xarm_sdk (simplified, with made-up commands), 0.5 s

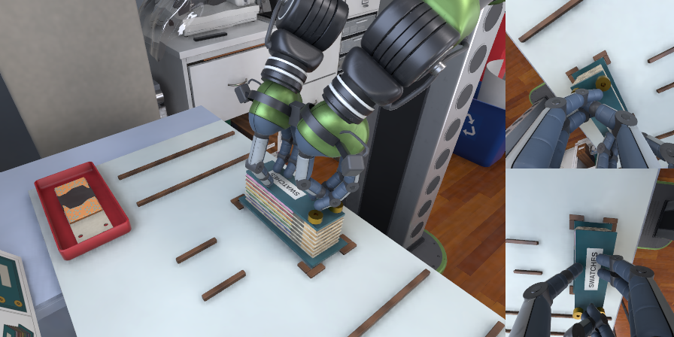R 463 116 101, 0 0 -100, -98 -18 0, 20, tips 0 -19 145, 12 18 147, -12 18 146. L 449 210 101, 0 0 -100, 83 -55 0, 0, tips 0 -8 138, 12 9 139, -12 13 139. Base. Camera 749 465 446, -46 -66 -60, -81 59 -3
right.set_servo_cartesian([462.7, 116.4, 100.7, -179.8, 0.1, -79.7])
right.set_gripper_position(132)
right.move_thumb(0.0, -18.8, 145.3)
right.move_index(11.5, 17.7, 146.7)
right.move_middle(-11.5, 18.0, 146.1)
left.set_servo_cartesian([448.5, 209.9, 100.6, 180.0, 0.0, 56.3])
left.set_gripper_position(0)
left.move_thumb(0.0, -8.2, 138.1)
left.move_index(11.5, 8.7, 139.4)
left.move_middle(-11.5, 12.9, 138.6)
base.move(0.0, 0.0, 0.0)

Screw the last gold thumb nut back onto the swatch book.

right.set_servo_cartesian([462.5, 117.0, 100.5, -179.8, 0.0, -79.7])
right.set_gripper_position(137)
right.move_thumb(0.0, -19.6, 145.7)
right.move_index(11.5, 18.1, 147.1)
right.move_middle(-11.5, 18.4, 146.2)
left.set_servo_cartesian([446.9, 211.9, 104.1, 180.3, 0.0, 56.3])
left.move_thumb(0.0, -17.6, 131.9)
left.move_index(11.5, 12.7, 137.4)
left.move_middle(-11.5, 15.4, 137.1)
base.move(0.1, 0.0, 0.0)
